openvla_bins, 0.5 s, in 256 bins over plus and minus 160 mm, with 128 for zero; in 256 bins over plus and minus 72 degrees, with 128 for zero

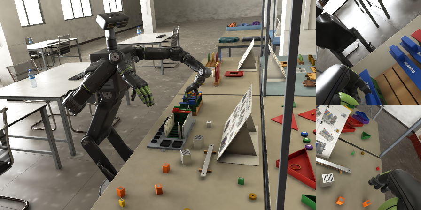R -73 -20 1225, 10 93 37, 78 16 -61, 96, tips 15 -12 123, 21 106 124, 4 106 125, -13 107 122, -28 104 102. L 229 -30 1805, 14 93 35, 94 -1 -35, 21, tips 15 -21 124, 15 -71 125, 6 -43 73, -10 -40 65, -21 -39 59. Base. Camera 756, -10 -93 -36

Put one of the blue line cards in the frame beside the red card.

128 128 128 128 128 128 255 128 128 128 128 128 128 128 128 128 128 128 128 128 128 128 123 82 109 128 128 128 14 129 123 127 128 133 127 128 128 125 128 128 125 128 128 126 128 128 128
